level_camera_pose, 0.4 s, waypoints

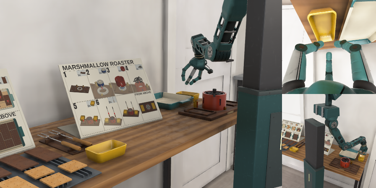R 263 303 1867, -44 88 17, -86 -36 -36, 34, tips 0 -25 152, 22 13 152, -22 13 152. Base. Camera 408, 0 20 98, 100 0 0
R566576717456588517414464464034t500500500i500500500m500500500 B500500500

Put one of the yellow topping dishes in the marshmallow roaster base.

R570581722463593507440482422033 B500500501
